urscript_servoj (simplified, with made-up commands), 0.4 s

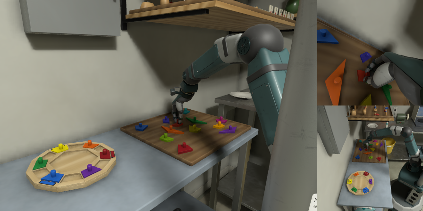R joints -6 25 90 36 0, 651 78 33, -14 -2 -99, 98 11 -14, 8, tips 15 36 124, 24 61 125, 6 56 124. Torso joints 395. Base. Camera -216 356 367, 94 -20 -28, -20 -98 1
servoj([-0.1065, 0.4314, 1.5753, 0.6311, -0.0023])
rq_move(234)
set_thumb([0.015, 0.036, 0.124])
set_index([0.024, 0.061, 0.125])
set_middle([0.006, 0.056, 0.124])
set_torso([0.395])
set_base([0.000, 0.000, 0.0000])

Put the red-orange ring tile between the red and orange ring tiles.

servoj([-0.1076, 0.4069, 1.5184, 0.7124, -0.0014])
rq_move(242)
set_thumb([0.015, 0.037, 0.123])
set_index([0.024, 0.060, 0.125])
set_middle([0.006, 0.055, 0.124])
set_base([0.000, 0.000, -0.0003])
